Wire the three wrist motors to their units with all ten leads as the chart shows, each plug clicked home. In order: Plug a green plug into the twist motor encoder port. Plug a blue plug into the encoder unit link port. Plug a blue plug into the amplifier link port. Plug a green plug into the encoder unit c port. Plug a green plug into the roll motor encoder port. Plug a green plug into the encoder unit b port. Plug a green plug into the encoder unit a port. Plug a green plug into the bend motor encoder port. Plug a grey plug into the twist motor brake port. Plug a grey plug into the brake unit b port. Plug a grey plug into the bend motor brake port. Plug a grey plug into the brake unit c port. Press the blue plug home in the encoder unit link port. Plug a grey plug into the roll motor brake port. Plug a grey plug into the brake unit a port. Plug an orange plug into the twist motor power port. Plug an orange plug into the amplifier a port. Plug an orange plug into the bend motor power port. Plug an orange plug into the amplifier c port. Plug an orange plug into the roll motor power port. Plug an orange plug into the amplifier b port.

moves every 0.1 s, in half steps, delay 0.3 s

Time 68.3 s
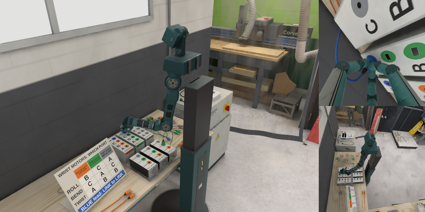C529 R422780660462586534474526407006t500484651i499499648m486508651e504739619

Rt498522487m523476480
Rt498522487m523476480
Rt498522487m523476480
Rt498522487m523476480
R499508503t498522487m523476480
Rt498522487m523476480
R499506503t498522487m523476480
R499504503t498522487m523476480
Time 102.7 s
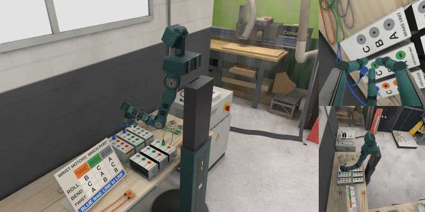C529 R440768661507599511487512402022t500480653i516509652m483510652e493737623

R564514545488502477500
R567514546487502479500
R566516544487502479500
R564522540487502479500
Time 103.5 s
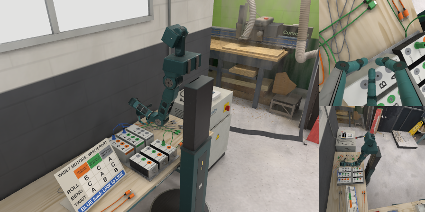C529 R468774681538592492485498401022t500480653i516509652m483510652e496737631

R566536529483498481500
R565538527484498483500
R565538525482498484500
R566538523483496485500
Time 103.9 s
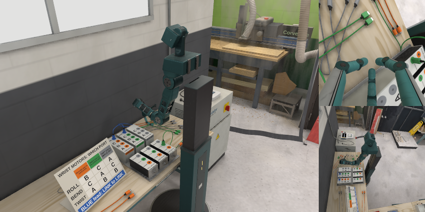C529 R482781688551584481484487402022t500480653i516509652m483510652e497736636

R566538523483496485500
R568540522483496485500
R569538521484496487500
R569536521483494490500
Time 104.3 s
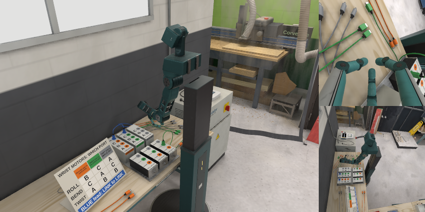C529 R496788693562573471483476404022t500480653i516509652m483510652e498735641

R569536519484494492500
R554528515487494495500
R535520507492496497500
R516510502
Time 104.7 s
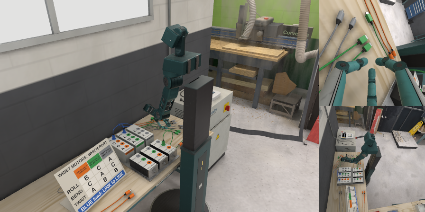C529 R511796697569562464483465408022t500480653i516509652m483510652e499733647

R506504500499498498500
hold
R499500498500500500500
hold
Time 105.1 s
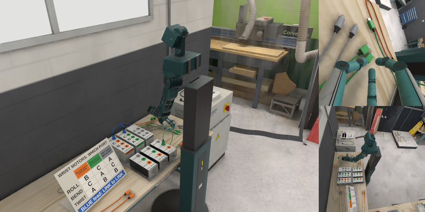C529 R519801699572558461484459410022t500480653i516509652m483510652e500732652

R500504500
R502508499
R501510497
R501510497
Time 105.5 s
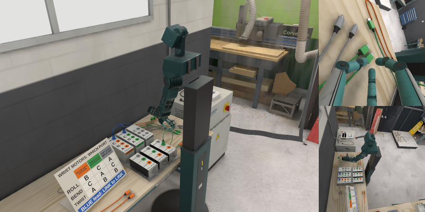C529 R520801699572557461484459410022t500480653i516509652m483510652e500732651

R501510497
R502510499501502502500
R502510499
R501510497
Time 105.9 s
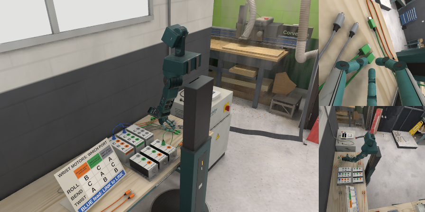C529 R520803698573557461484459410022t500480653i516509652m483510652e500731652

R503510497
R503510497
R504510498500502500500
R504510498t500499500i501501500
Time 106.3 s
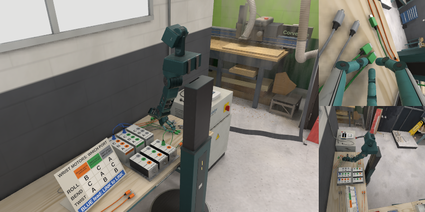C529 R520805698572558461484459410022t500480653i516509652m483510652e500731653

Rt500494500i506504500m494503500
Rt500492500i508504500m493504500
R502498499
R503498497
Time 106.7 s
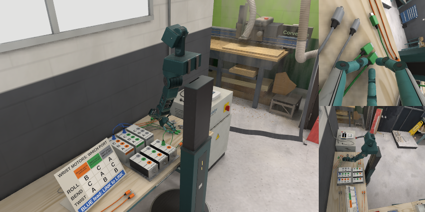C529 R521807698571558460483459410023t500480653i517510652m483510652e499730655

R503498497
R503498497
hold
R502498499
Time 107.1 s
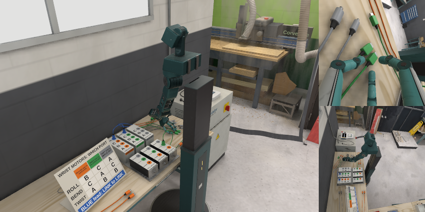C529 R521807697571558460483459410038t500472653i524514653m477513652e500730654

R504498498
R507500497
R509500496
R509502496
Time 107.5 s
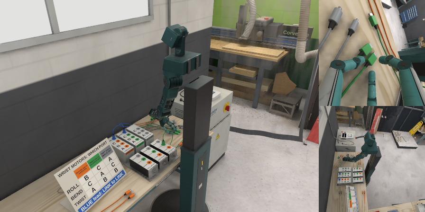C529 R522807697571558460483459410039t500472653i524514653m476514652e500731653

R508502494
R508502494
R508502494
R508502494
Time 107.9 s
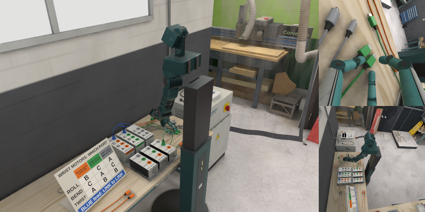C529 R524807696571558460483459410038t500472653i524514653m476514652e502732651

R508502494
R508502494
R505502496
R504502498
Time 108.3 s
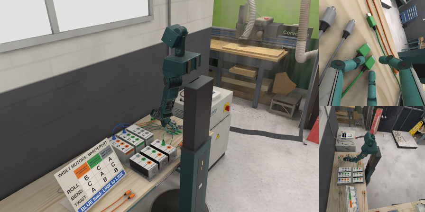C529 R525807695571558460483459410038t500472653i524514653m476514652e503733650

R502504499t500499500
hold
R500504500
Rt500499500
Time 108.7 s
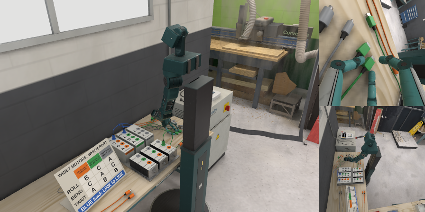C529 R527808694571558460483459410038t500473652i524514653m476514652e504733649

R500504500
hold
R500500500
Rt500498501
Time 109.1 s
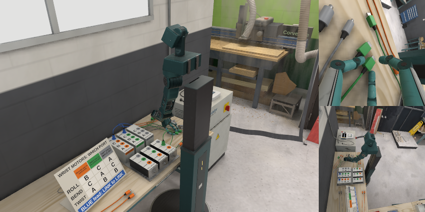C529 R527808694571558460483459410038t500473652i524514653m476514652e503733649

Rt500498501
hold
hold
Rt500497501
Rt500501501i497498500m502499500
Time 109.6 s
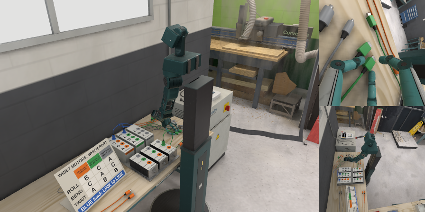C529 R526808694571558460483459410038t500473652i524514653m476514652e503733649

Rt500504500i495497500m504498500
Rt500505500
Rt500506500i495497500m504498500
Rt500505500i495497500m504498500
Rt500505500i495497500m504498500
Rt500500499i495497500m500500499
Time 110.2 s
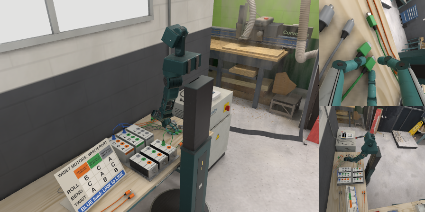C529 R526809695571558460483459410031t500476652i520512653m479512652e503733649

Ri495497500
Ri495497500
Ri495497500
Ri495497499m499500500
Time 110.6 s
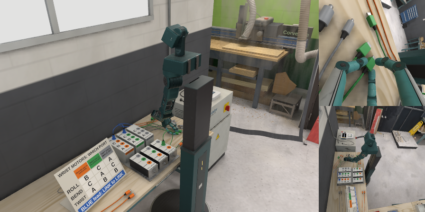C529 R527809694571558460483459410023t500479653i515509653m481511653e503733649

Rt500499500i495497499
Ri495497500
Ri499500500
Rt500509497i491495494m511494496
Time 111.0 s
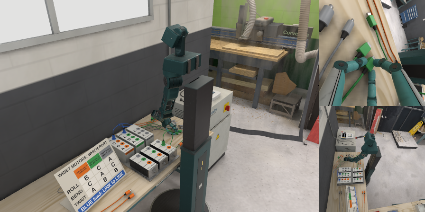C529 R527809694571558460483459410020t500478652i509505653m480512652e503733649

Rt500501501i498499500m501499501
Rt500500501i499500500m501500500
Rt500508496i492495495m511494494
Rt500517491i481489485m521488487
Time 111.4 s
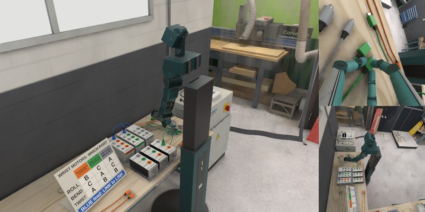C529 R527809694571558460483459410015t500479652i504502651m481511652e503733649

Rt500521488i478487480m525485483
Rt500514493i484491488m518490490
Rt500515492i484491487m519489489
Rt500517491i482490485m522487487
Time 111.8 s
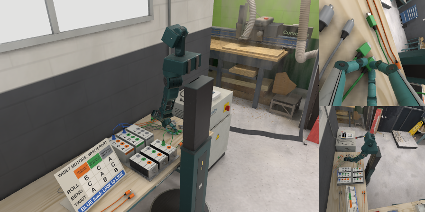C529 R527808694571558460483459410011t500480652i502501650m482510651e503733649

R498498501t500519490i480489483m524486485
R499490498
R499482498i482489485
R500474500t500517491i486492489m521487487
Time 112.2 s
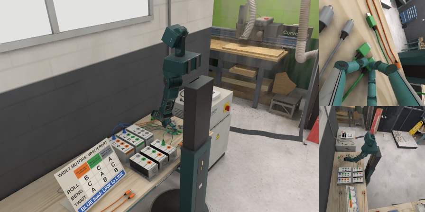C529 R527808694572557460483459410010t500481651i500500649m483510651e503733649

R500472500t500513494i491495494m516490491
R500472500m516490491
R500472500m516489491
R500472500t500514493i492495494m516489491
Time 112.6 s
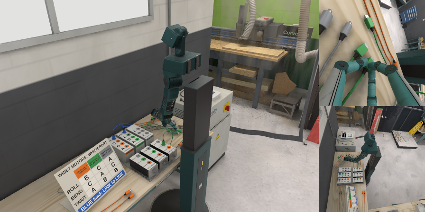C529 R527805694571558460483459410010t500481651i499499648m483510651e504734647

R500478500m516489490
R502488499m516489490
Rm516489490
R500500500m516488490
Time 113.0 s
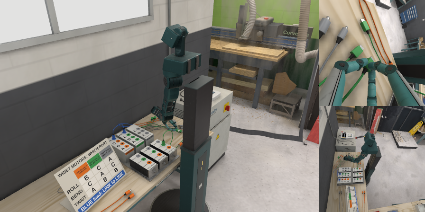C529 R526799694571558460483459410011t500481651i499499648m483510651e506735644

Ri493495495m516488490
Rm516488490
Rm516488490 B499500500
Rm516488490 B498500500
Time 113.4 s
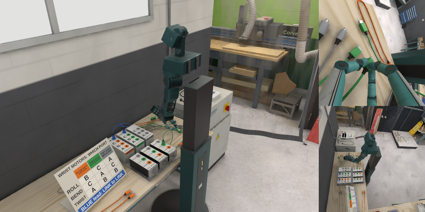C529 R527797694571558460483459410010t500481651i499499648m483510651e506736643

Ri493496495m516488490 B497500500
Rm516487490 B497500500
Rm516487490 B496500500
Ri494496496m516487490 B494500500
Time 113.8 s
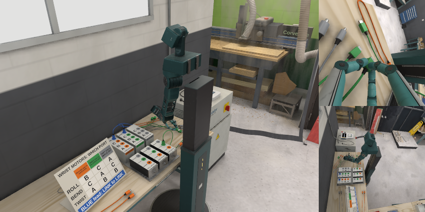C529 R527797694571558460483459410010t500481651i499499649m483510651e506736643

Ri494496496m516487490 B493500500
Ri494496496m516487490 B493500500
Ri494496496m516487490 B492500500
Ri494496496m516486490 B491500500
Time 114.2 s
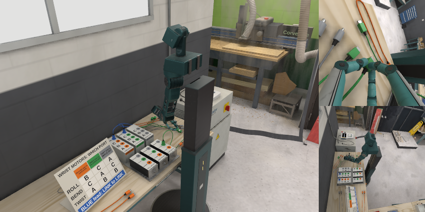C529 R528797693571558460483459410010t500481651i499499649m483510651e507736642

Rt499515492i495496496m516486489 B490500500
Ri495496496m516486489 B490500500
Ri495496496m516486489 B489500500
Ri495496497m515486490 B488500500
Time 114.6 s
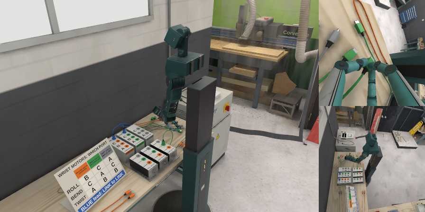C529 R531797691571558460483459410010t500481651i499499649m483510651e510736640

Ri495496497m515486490 B487500500
Rt499515492i495496497m516486489 B487500500
Rt499515492i495496497m516485489 B486500500
Rt499515492i496497497m516485489 B486500500
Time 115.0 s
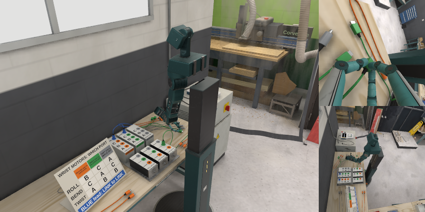C529 R534797688571558460483459410010t500481651i499499649m483510651e514736637

Rt499515492i496497497m516485489 B485500500
Rt499515492i496497497m516485489 B484500500
Rt499515492m516485489 B484500500
Rt499515492i496497498m516485489 B484500500
